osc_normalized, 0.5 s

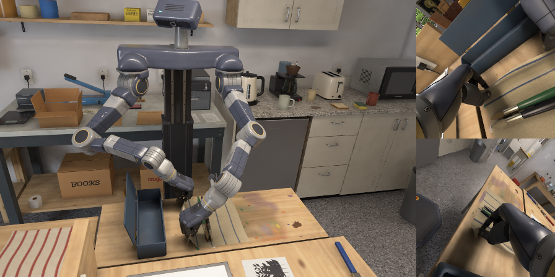R 389 -33 35, 0 0 -100, 1 100 0, 0, tips 15 39 123, 17 52 125, 6 45 63, -10 43 56, -22 42 51. L 580 -38 35, 0 -1 -100, 1 100 -1, 0, tips 15 -39 123, 17 -53 124, 7 -45 63, -10 -43 56, -22 -42 51. Base. Camera 1335 -173 777, -87 21 -44, 21 98 5

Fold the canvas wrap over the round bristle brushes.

[0.002, 0.015, 0.041, 0.000, 0.000, 0.000, 1.00, 0.000, 0.000, 0.000, 0.000, 0.000, 0.000, 0.000, 0.000, 0.000, 0.000, 0.000, 0.000, 0.000, 0.000, 0.000, -0.004, 0.013, 0.039, 0.008, 0.009, 0.000, 1.00, 0.000, 0.000, 0.000, 0.000, 0.000, 0.000, 0.000, 0.000, 0.000, 0.000, 0.000, 0.000, 0.000, 0.000, 0.000, 0.000, 0.000, 0.000]
